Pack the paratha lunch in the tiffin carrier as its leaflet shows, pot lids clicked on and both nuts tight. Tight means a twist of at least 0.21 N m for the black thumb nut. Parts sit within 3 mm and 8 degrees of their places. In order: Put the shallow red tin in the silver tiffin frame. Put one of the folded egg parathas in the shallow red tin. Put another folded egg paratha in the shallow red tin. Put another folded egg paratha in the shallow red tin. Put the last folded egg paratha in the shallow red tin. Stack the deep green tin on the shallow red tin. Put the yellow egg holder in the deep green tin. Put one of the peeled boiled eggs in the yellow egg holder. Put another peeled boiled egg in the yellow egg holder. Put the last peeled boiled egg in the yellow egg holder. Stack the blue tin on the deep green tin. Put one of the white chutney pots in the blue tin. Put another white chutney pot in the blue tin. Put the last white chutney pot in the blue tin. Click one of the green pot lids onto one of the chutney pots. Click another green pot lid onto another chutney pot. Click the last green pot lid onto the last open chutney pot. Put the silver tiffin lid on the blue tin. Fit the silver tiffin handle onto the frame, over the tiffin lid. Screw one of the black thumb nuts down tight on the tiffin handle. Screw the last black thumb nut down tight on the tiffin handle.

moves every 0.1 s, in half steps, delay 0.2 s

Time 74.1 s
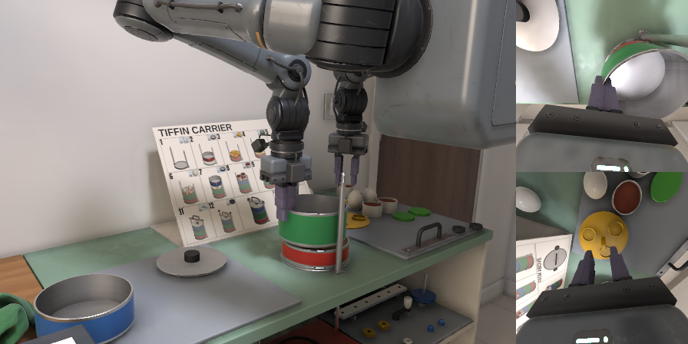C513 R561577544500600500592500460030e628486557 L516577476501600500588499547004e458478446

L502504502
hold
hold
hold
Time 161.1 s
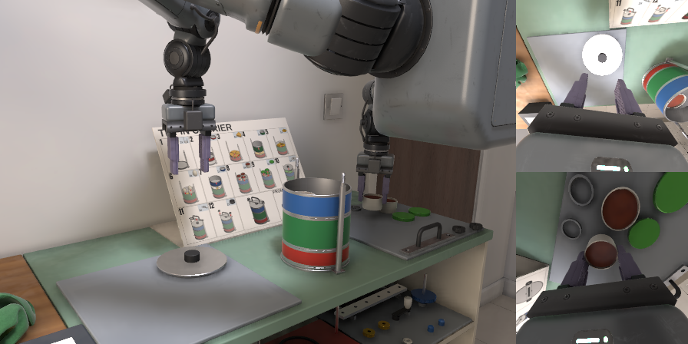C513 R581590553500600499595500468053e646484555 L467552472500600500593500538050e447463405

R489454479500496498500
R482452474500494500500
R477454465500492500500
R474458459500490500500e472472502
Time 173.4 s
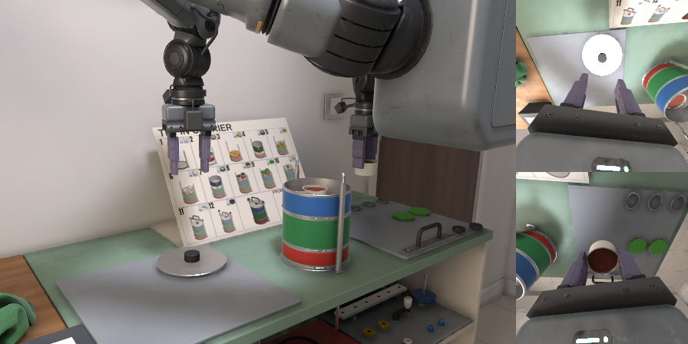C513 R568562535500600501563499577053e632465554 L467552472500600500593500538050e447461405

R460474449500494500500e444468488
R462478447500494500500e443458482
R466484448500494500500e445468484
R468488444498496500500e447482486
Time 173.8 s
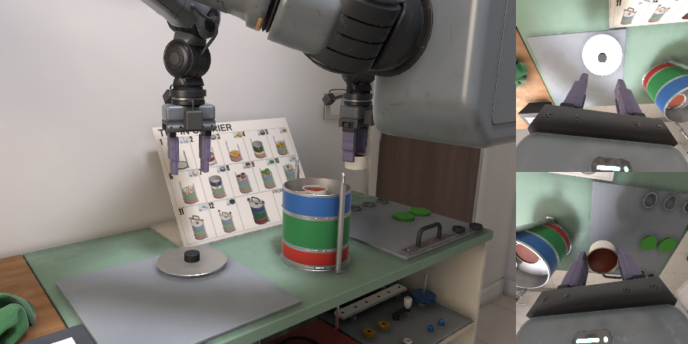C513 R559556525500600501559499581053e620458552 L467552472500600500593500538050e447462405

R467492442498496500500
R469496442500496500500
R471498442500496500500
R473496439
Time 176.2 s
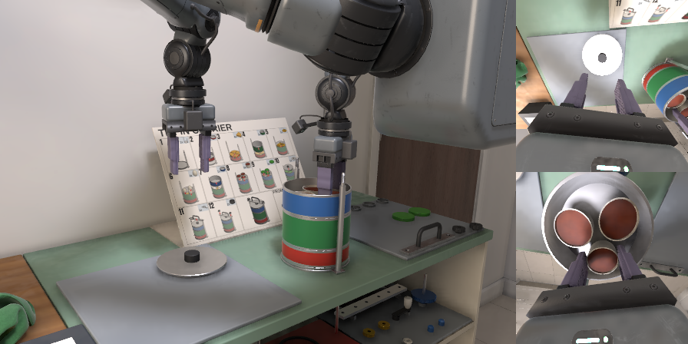C513 R540569481501600500553500585053e575465536 L467552472500600500593500538050e447462405

R500508500
R500506500
hold
hold
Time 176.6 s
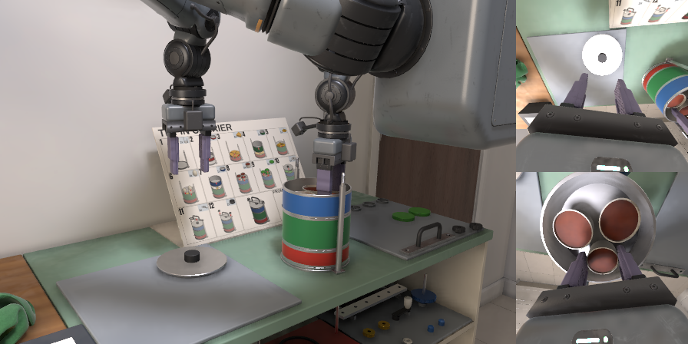C513 R540570481500600500553500585053e574466536 L467552472500600500593500538050e447462405

hold
R500500500500500500514
R500500500500500500506
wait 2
R500500500500500500495
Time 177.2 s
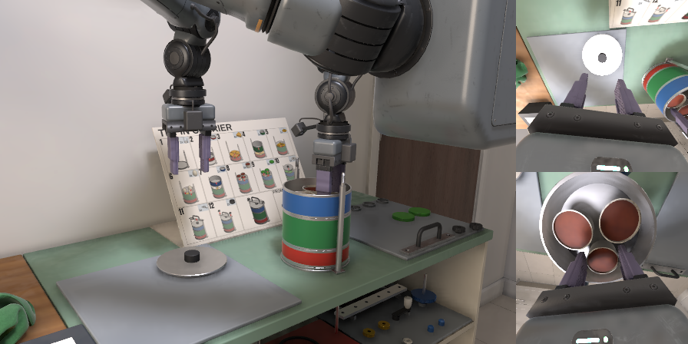C513 R540570481500600500553500585068e574466536 L467552472500600500593500538050e447462405

hold
hold
hold
R500500500500500500497
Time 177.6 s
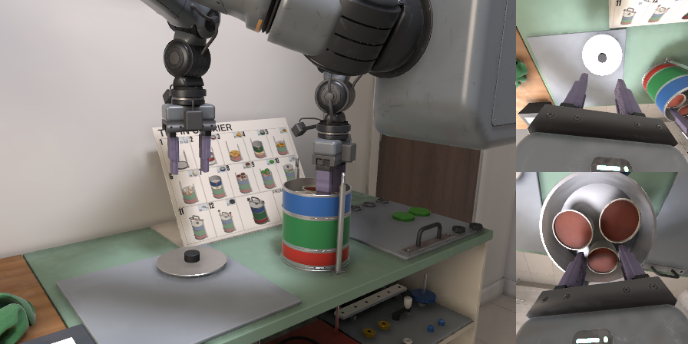C513 R540570481500600500553500585063e574466536 L467552472500600500593500538050e447462405

hold
hold
R500488502500500500507
R502476502
R500464502
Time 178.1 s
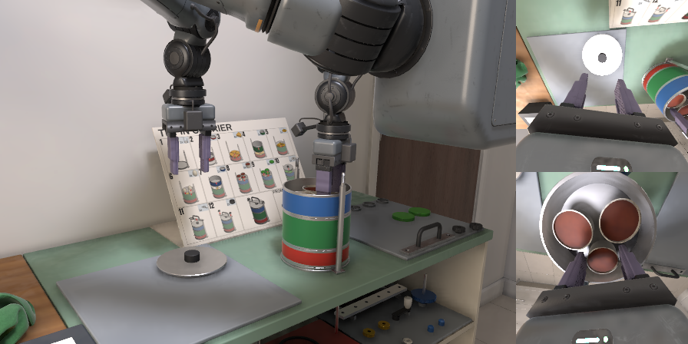C513 R540569481500600500553500585060e575465536 L467552472500600500593500538050e447462405

R501456504
R509454521500504500500
R520458540500510500503e552466521
R529474560500516500500
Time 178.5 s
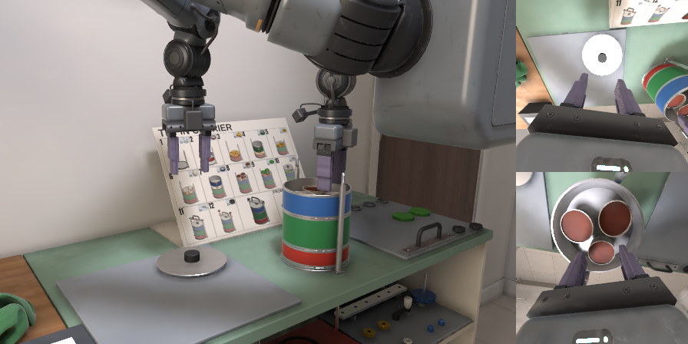C513 R540560483500600500554500584060e580459538 L466552472500600500593500538050e447462405

R537490575500520500500
R546502580500522498500
R552512579500526498503
R557520572500530500500
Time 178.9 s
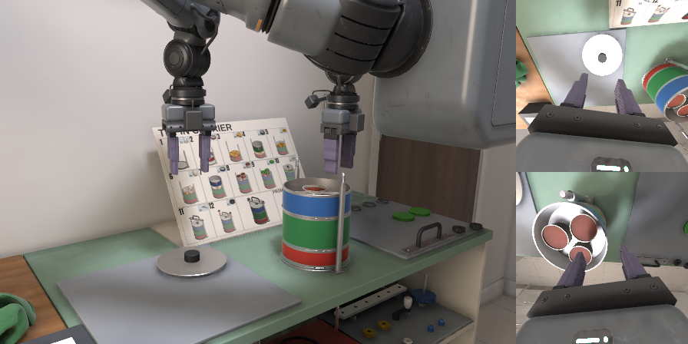C513 R549557499500600500566500575063e597457546 L467552472500600500593500538050e447462405

R560528566502534500500e583518528
R563532559502536500500e580520521
R563532557500536500500e585526518
R565534555500536500500e587530515
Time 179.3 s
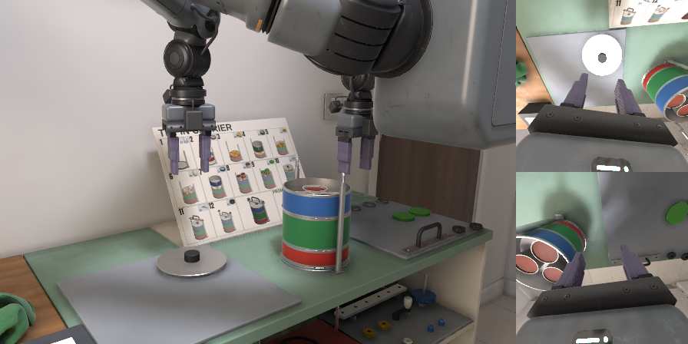C513 R562563514500600500583500556066e616462553 L467552472500600500593500538050e447462405

R567536555500536500504e586532508
R567538555500536500500
R567536557502536500505
R565534557502536500500
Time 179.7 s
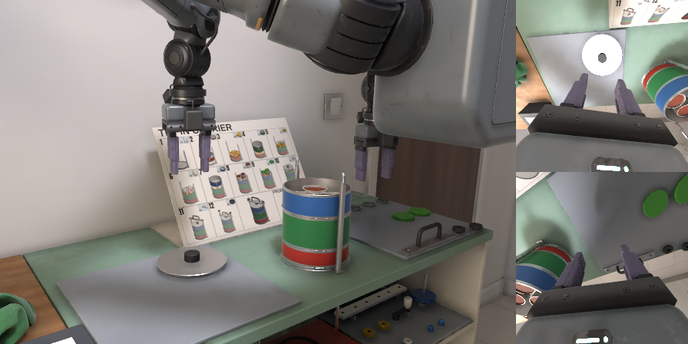C513 R577571526500600499595500531066e637469555 L467552472500600500593500538050e447461405

R565534555500536500500
R565536555500536500500
R564540553500534500500e577542474
R559548546500526498500e563546477
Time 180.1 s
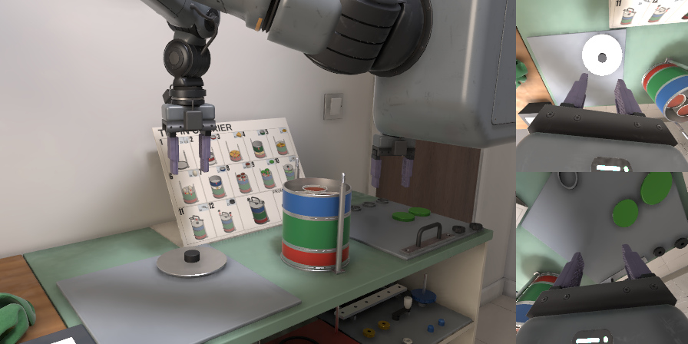C513 R591579539500600499600500503071e657477551 L467552472500600500593500538050e447461405

R548556535502518498504e546544483
R530558522502510500500
R514556512
R503550506500502500500e496530503
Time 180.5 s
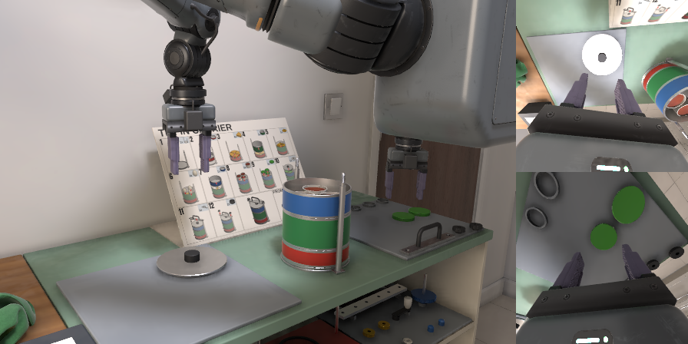C513 R602590547500600499599499488071e667486547 L467552472500600500593500538050e447461405

R500540502500502500504
R500528500502500500497
R496518501
R498510500
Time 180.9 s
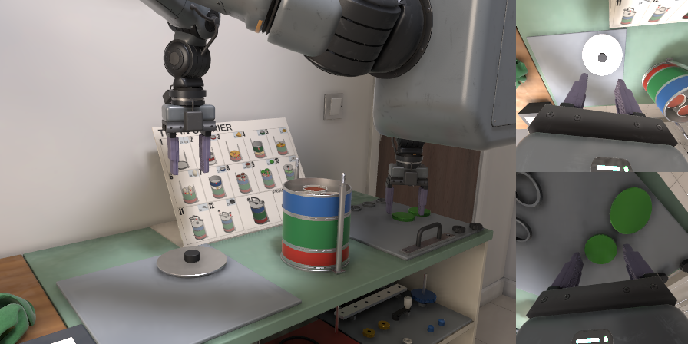C513 R603600548501600500599499487075e665491548 L467552472500600500593500538050e447462405

hold
hold
hold
hold
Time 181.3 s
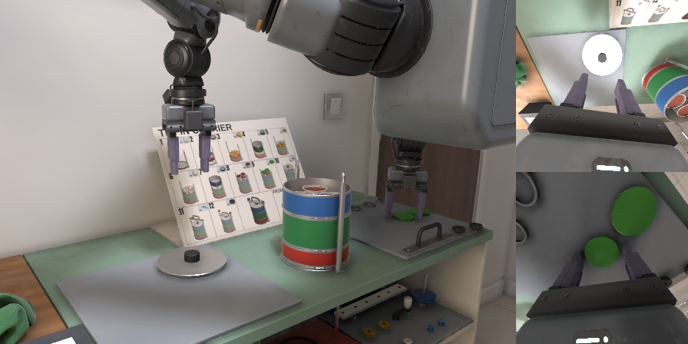C513 R602601548501600500599499487072e665492548 L467552472500600500593500538050e447462405

R498504500
R498506500500500500494
R500506500
R500504500
R500502500500500500504
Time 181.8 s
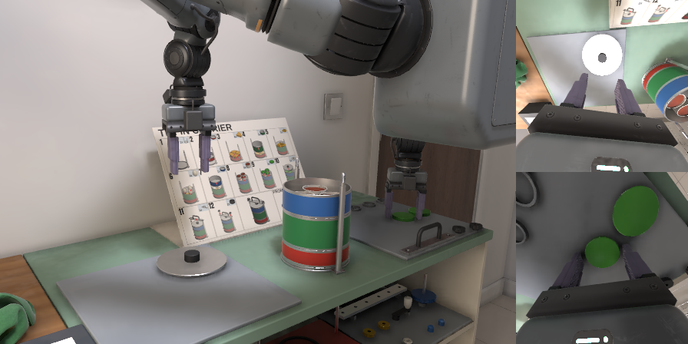C513 R602602548501600500599499488072e664492549 L467552472500600500593500538050e447462405

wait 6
R500500500500500500460
R500500500500500500460
R500500500500500500460
hold
R500500500500500500490
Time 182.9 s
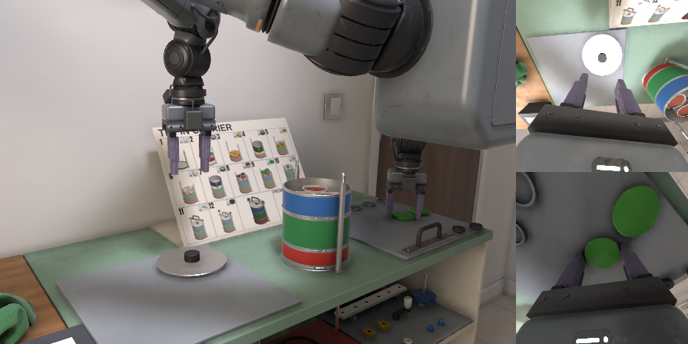C513 R602602548501600500599499487061e664492549 L467552472500600500593500538050e447462405

R500500500500500500490
R500500500500500500490
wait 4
R500490498
R500478498
R498468498
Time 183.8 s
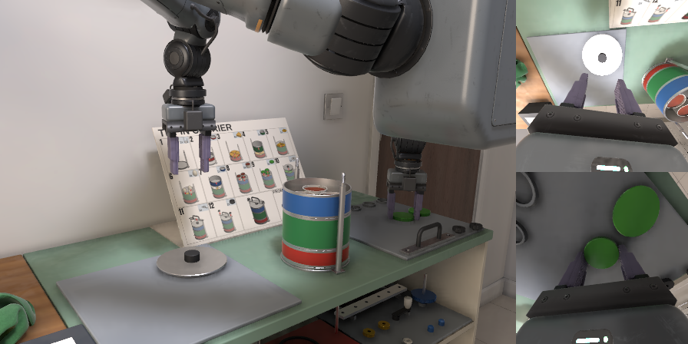C513 R602601547501600500599499488059e664492549 L467552472500600500593500538050e447462405

R493460497
R487450494
R482446488
R471444482498498500500
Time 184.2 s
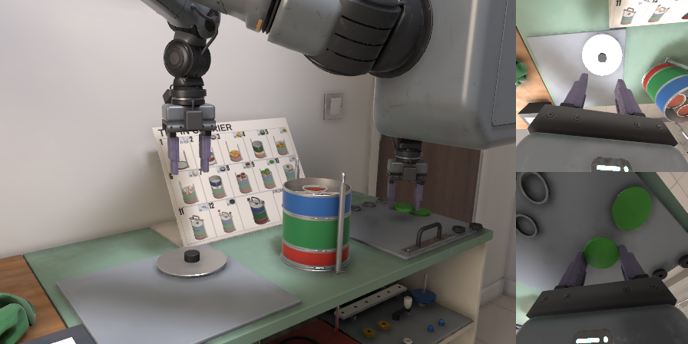C513 R601592547500600500599500488059e666489548 L467552472500600500593500538050e447462405

R457446472
R442450462500496500500e441472525
R433454457500496500500
R430456454500496500500
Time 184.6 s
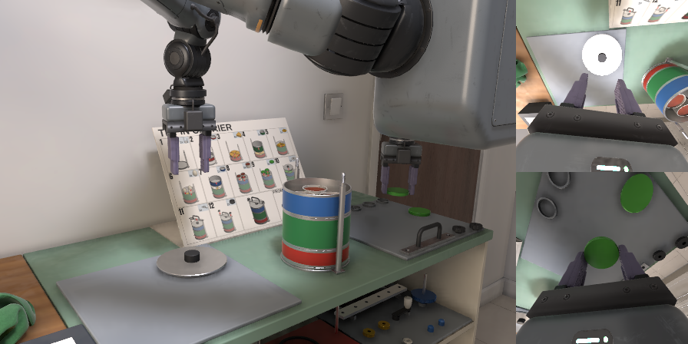C513 R592580541500600500599500489059e659484551 L467552472500600500593500538050e447462405

R432456451500496500500e412454519
R432456453500494500500e409442513
R433454455e410438503
R430456454498496500500e411444497
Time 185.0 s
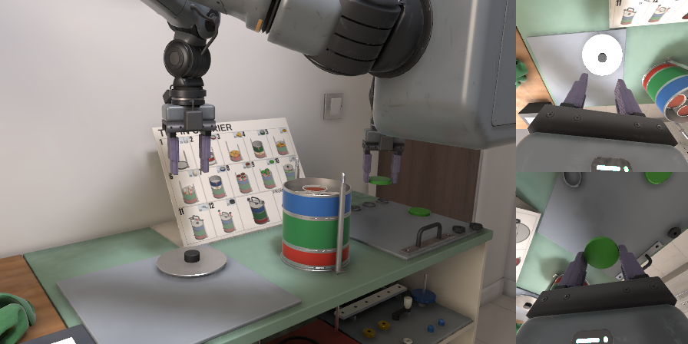C513 R576570530500600501600500493059e639475556 L467552472500600500593500538050e447462405

R432458453498494498500e414460492
R434462447e415466488
R436470439500498500500e412454479
R441480430500498502500e411458473
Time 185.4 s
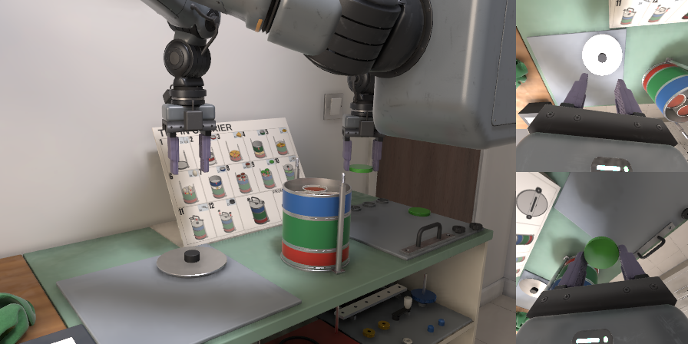C513 R561561519501600500600499496059e619464554 L467552472500600500593500538050e447462405

R446490425e413478472
R451494426e417492474
R449496431e419498472
R444496448e429500470
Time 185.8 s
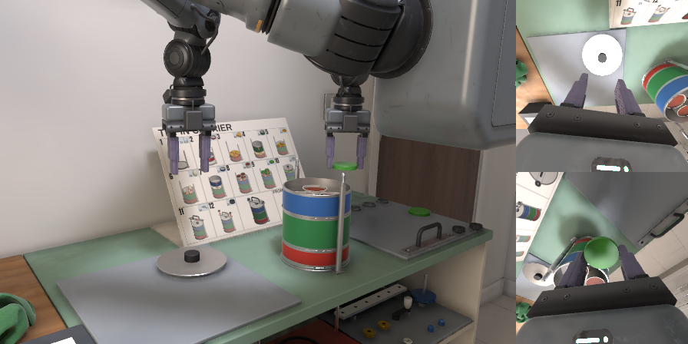C513 R549558503500600500600500497059e599458548 L467552472500600500593500538050e447462405

R440500464e439502471
R446510478
R458520486
R475528492
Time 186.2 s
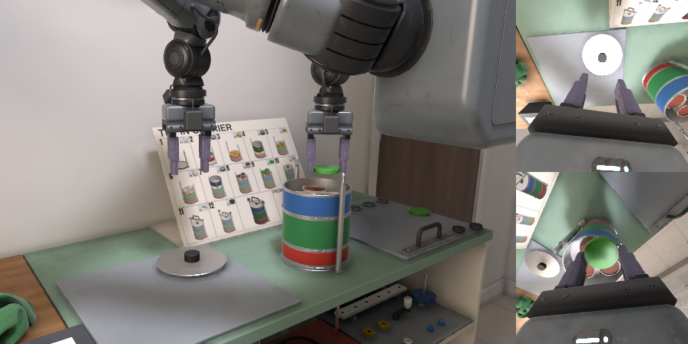C513 R537558494500600500600499497059e585459541 L467552472500600500593500538050e447461405

R490530498
R498524500
R500516500
R500508500
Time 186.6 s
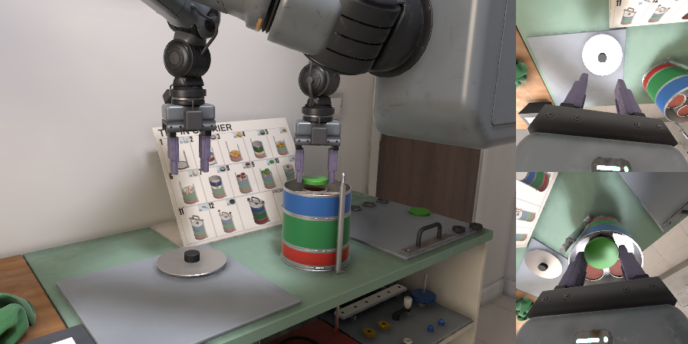C513 R533564493500600500600500497059e581463540 L467552472500600500593500538050e447462405

hold
hold
R502502502
R503504504
R500506502
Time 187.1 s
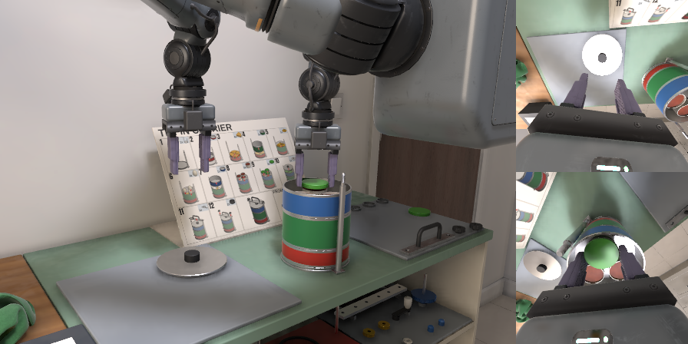C513 R533565493500600500600500497059e581464540 L467552472500600500593500538050e447462405

hold
R500502500
hold
hold
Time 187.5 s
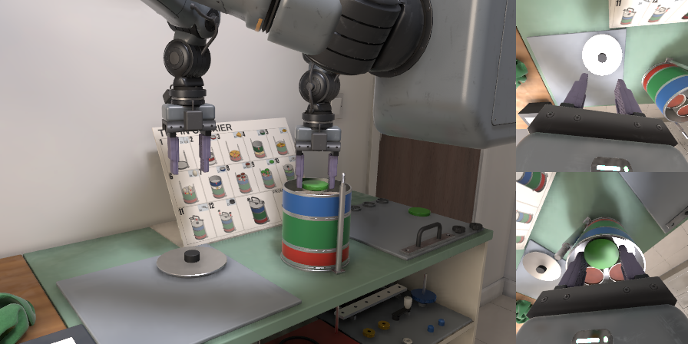C513 R533566494500600500600500497059e581465540 L467552472500600500593500538050e447462405

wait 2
R500502502
R500506502
R500508502
R500508500
R500508500
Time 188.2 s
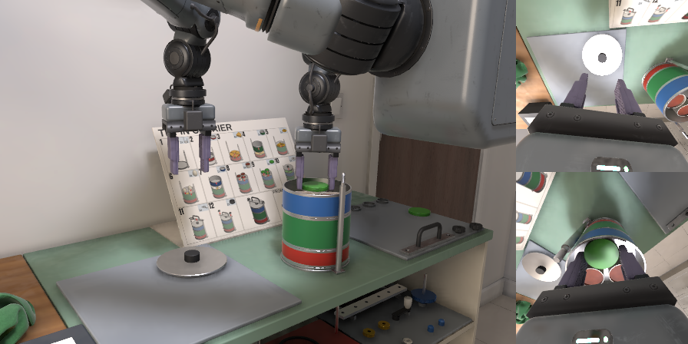C513 R533567494500600500600500497059e581465541 L467552472500600500593500538050e447462405

hold
hold
R500504500
R500506500
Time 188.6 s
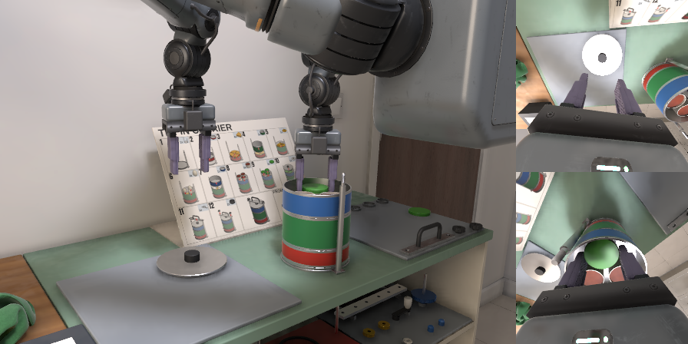C513 R533568494500600500600500497059e580466540 L467552472500600500593500538050e447462405

R500508500
R500510500
R498512500
hold
R498512500
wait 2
R500508500
R500504500
R498498500
R498494500
R498490500
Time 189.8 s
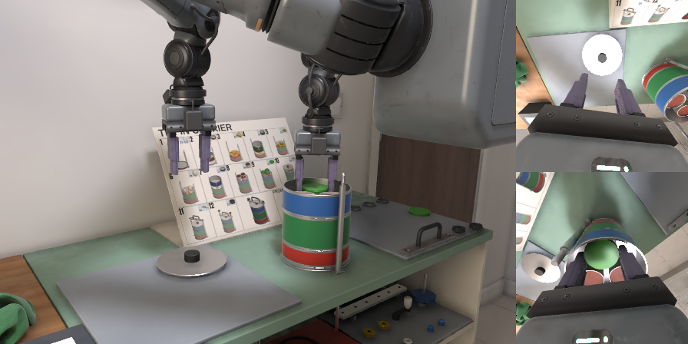C513 R533568494500600500600500497059e580466540 L467552472500600500593500538050e447462405

R500488500
R500490500
R500494500
R500496500
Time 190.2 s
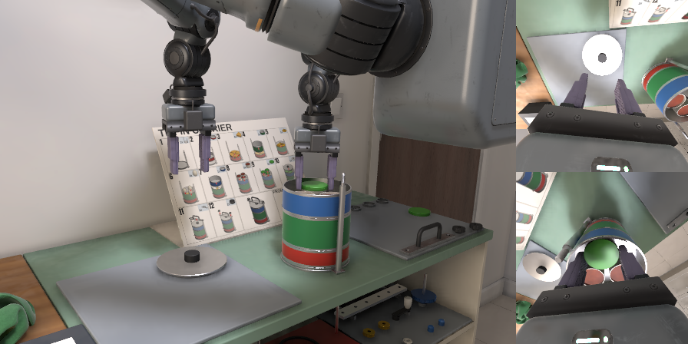C513 R533566494500600500600500497059e581465540 L467552472500600500593500538050e447462405

hold
hold
hold
R500504500
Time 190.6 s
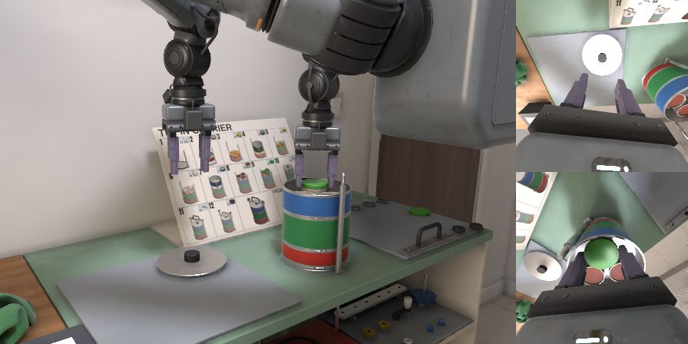C513 R533566494500600500600500497059e581465540 L467552472500600500593500538050e447462405

R500508500
R500510500
R500510500
R500508500
R500504500
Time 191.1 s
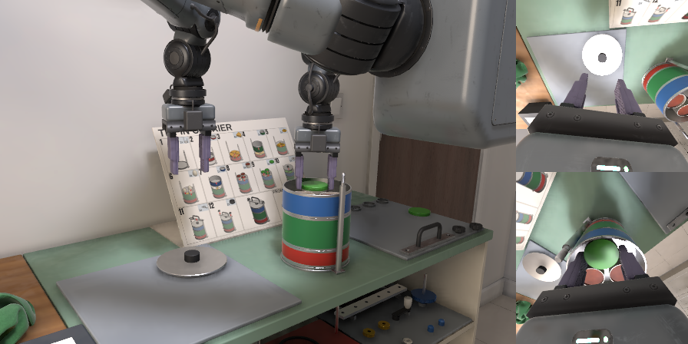C513 R533568494500600500600500497059e580466541 L467552472500600500593500538050e447462405

R500502500
hold
hold
R502500500
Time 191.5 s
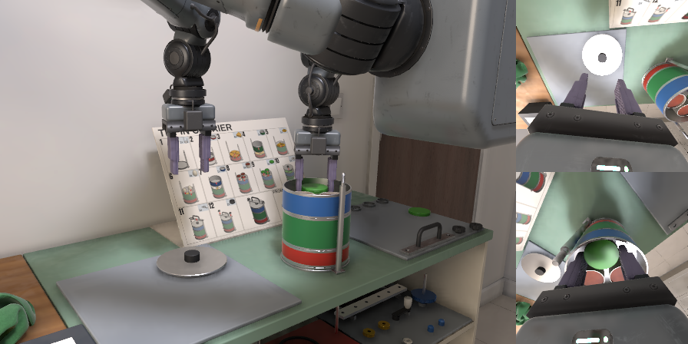C513 R533568494500600500600500497059e580466541 L467552472500600500593500538050e447462405

R504498499
hold
hold
R500500500
hold
R500500500500500500514
R500500500500500500506
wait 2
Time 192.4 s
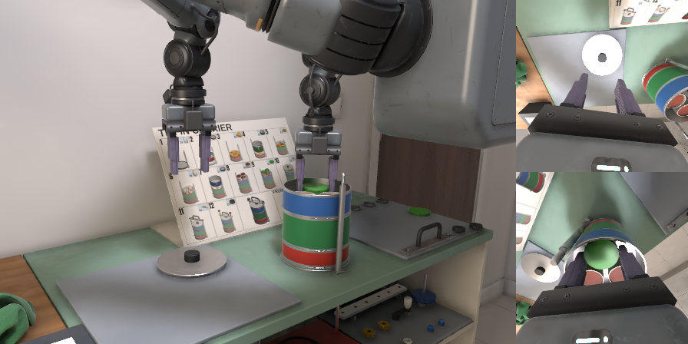C513 R534568494500600500600500497059e580466541 L467552472500600500593500538050e447462405

hold
hold
hold
hold
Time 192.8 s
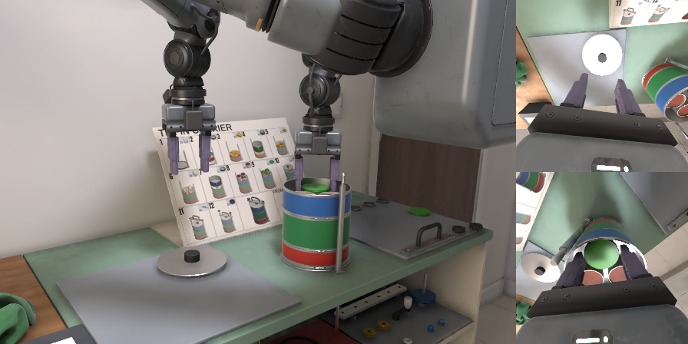C513 R534568494500600500600500497065e580466541 L467552472500600500593500538050e447462405

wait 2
R502488500e504486497
R502474500
R503464504
R509458507500498500504
R527464518500492500500
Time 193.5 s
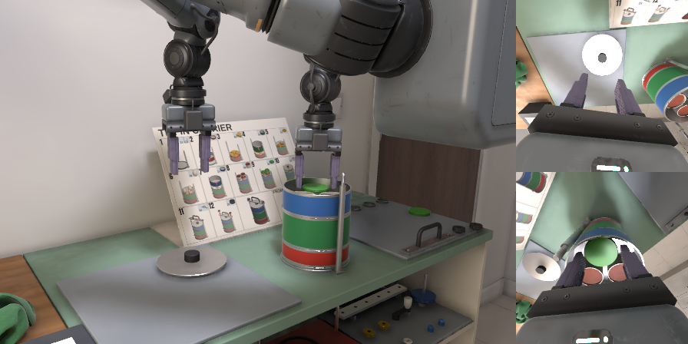C513 R534564494500600500600500497065e582462541 L467552472500600500593500538050e447462405

R547476529500488498500
R562488539500486500500
R572498548500482500500e582490532
R576508551500478498500e587496530
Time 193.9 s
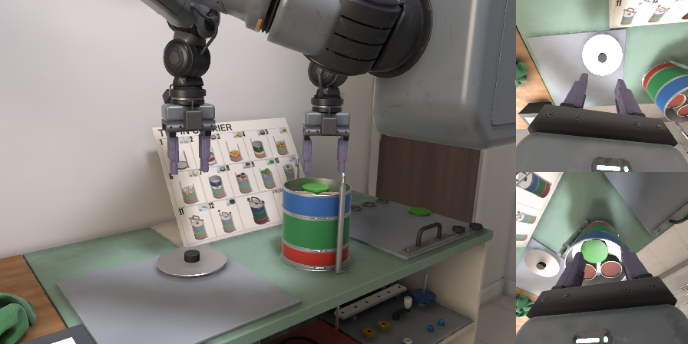C513 R541558499500600500600500503069e594458545 L467552472500600500593500538050e447462405

R575516556500478500500e589506527
R573524556500476500500
R569526559500476500500
R567528559500476498500
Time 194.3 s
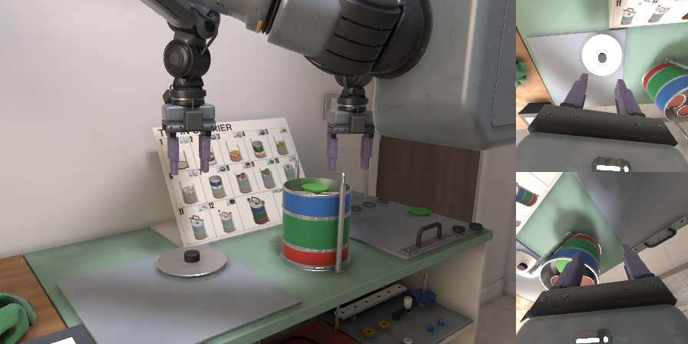C513 R558560511500600500598500520069e614459552 L467552472500600500593500538050e447461405

R567528559502474498504
R568528561502474500500e591522501
R568526561500476500500e596522494
R570526560500476500500e596524490
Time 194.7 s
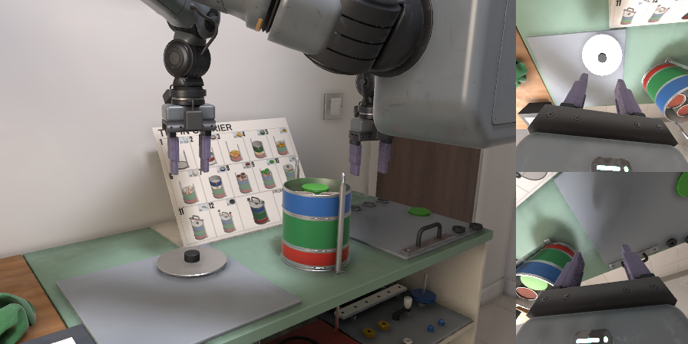C513 R573566524501600500592500539069e635465554 L467552472500600500593500538050e447462405

R568526561502476500500e591530487
R565528559502474500500e588546483
R565530559500474500500
R567530559500476500500
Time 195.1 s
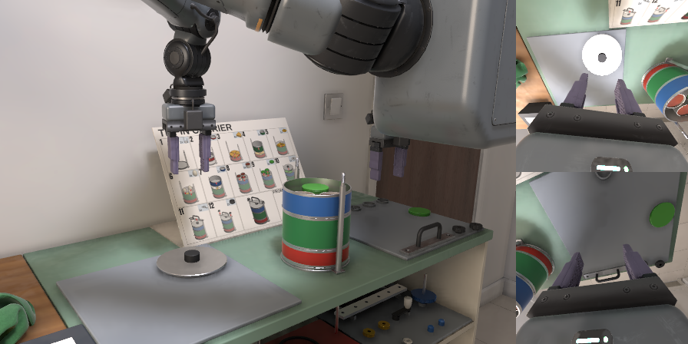C513 R588572538500600500583500555073e656473551 L467552472500600500593500538050e447462405

R567530559502476500503
R567532557502474500500e564540466
R567536555500474500500e556542468
R559544544500478500500e541534476
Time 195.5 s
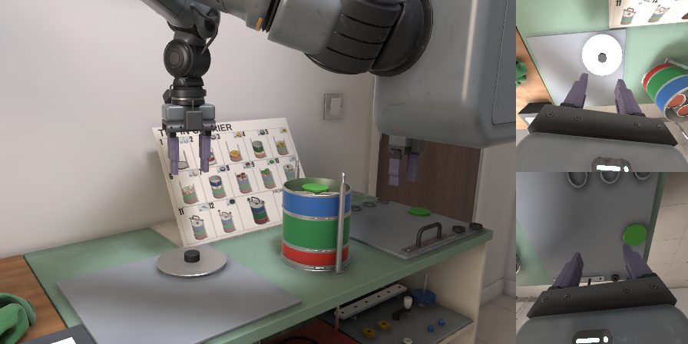C513 R603579551500600500571500570073e672481544 L467552472500600500593500538050e447462405

R547550533502482500497e524526484
R529556520502488500500e509524495
R516554510500494500500e498522500 Le500504498
R507546503e493516505
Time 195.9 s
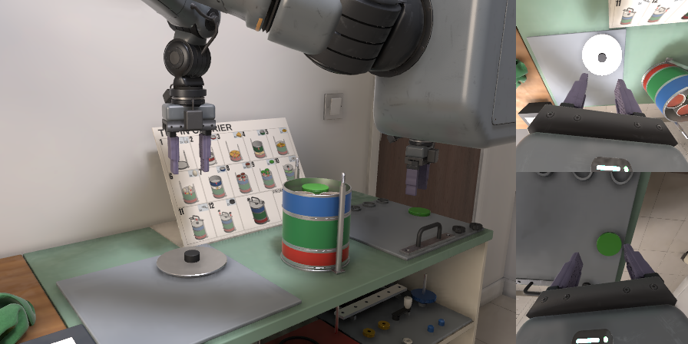C513 R615589560500600500559500580076e678488540 L467553472500600500593500538050e447462405

R500538500
R500528498
R500518498
R500508500
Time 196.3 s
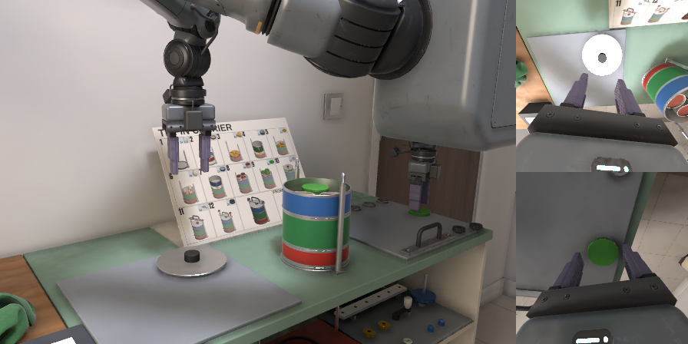C513 R616599560500600500558500581072e676491542 L467552472500600500593500538050e447462405

hold
R500500500
hold
R500500500500500500503
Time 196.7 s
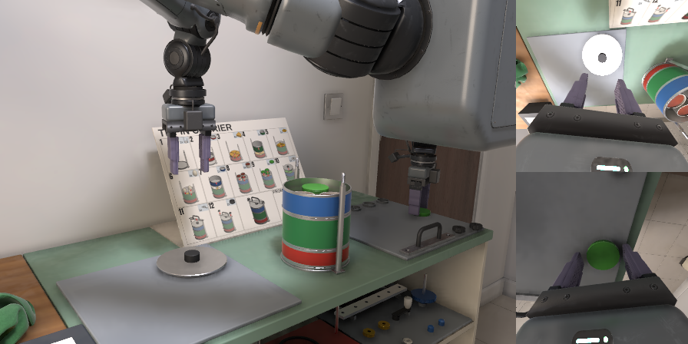C513 R617601560500600500558500581072e676491542 L467552472500600500593500538050e447462405

R500502502
R500506502500500500494
R502508502
hold
R500502500
hold
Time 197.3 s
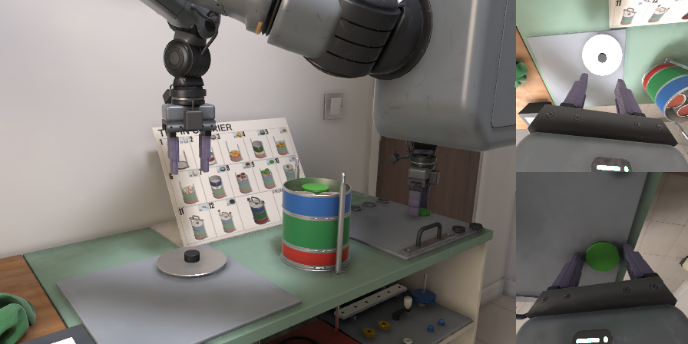C513 R617602561500600500558500581066e675491542 L467552472500600500593500538050e447462405

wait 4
R500500500500500500460
R500500500500500500460
R500500500500500500460
R500500500500500500460
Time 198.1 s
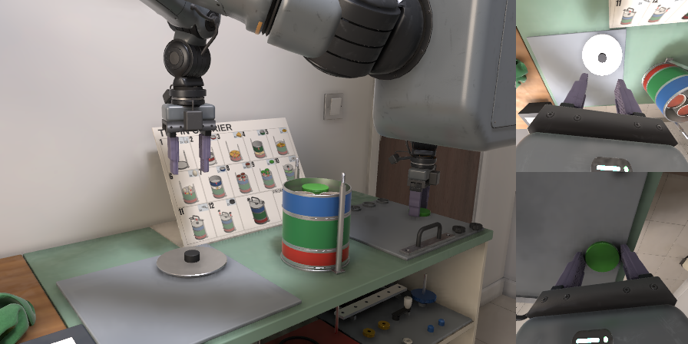C513 R617602561500600500558500581062e675491542 L467552472500600500593500538050e447462405

R500500500500500500490
R500500500500500500490
R500500500500500500490
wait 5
R498490500
R496480499
R494468499
